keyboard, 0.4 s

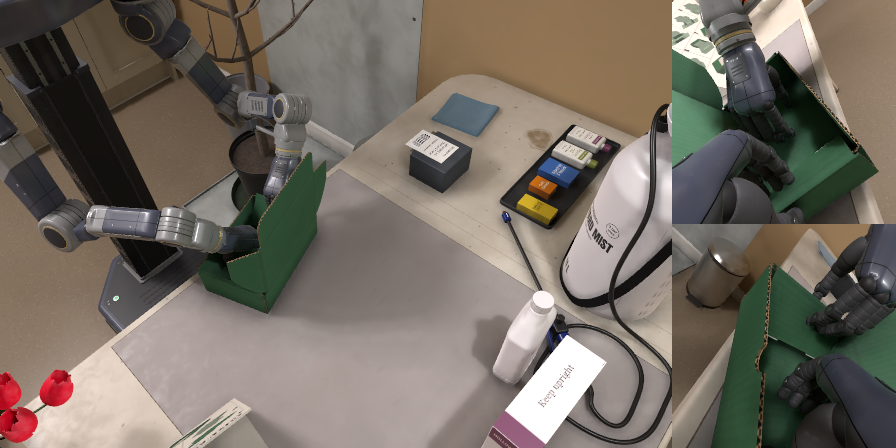R -255 950 693, 12 99 -12, 75 -1 66, 47, tips 15 16 125, 21 78 125, 4 78 125, -13 78 121, -27 80 109. L -174 901 812, 11 99 0, 41 -5 91, 24, tips 15 -28 124, 21 -67 126, 4 -69 127, -13 -65 122, -28 -68 110. Base. Camera 1719, -5 76 64, 100 6 0

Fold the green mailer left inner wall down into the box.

R> z3 index 0 0 1 L> a2 f32 s1 k5 l4 x5 index 0 1 -1 middle 0 3 -1
